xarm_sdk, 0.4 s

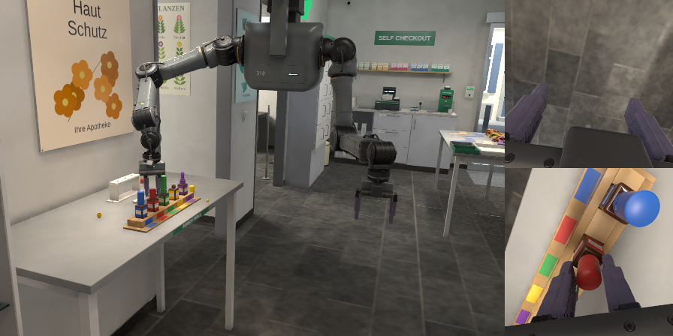R 399 -406 989, 0 0 -100, 59 -81 0, 33. L 465 420 1026, 0 0 -100, 0 -100 0, 94. Base. Camera 1745 386 1473, -93 -27 -24, -29 96 3
right.set_servo_cartesian([398.5, -405.8, 989.3, 179.9, 0.1, 36.3])
right.set_gripper_position(296)
left.set_servo_cartesian([465.0, 419.8, 1025.7, -180.0, 0.0, 0.0])
left.set_gripper_position(850)
base.move(0.0, 0.0, 0.0)

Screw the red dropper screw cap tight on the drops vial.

right.set_servo_cartesian([399.1, -406.4, 989.4, 180.0, 0.0, 46.3])
right.set_gripper_position(0)
left.set_servo_cartesian([465.0, 419.8, 1025.8, -180.0, 0.0, 0.0])
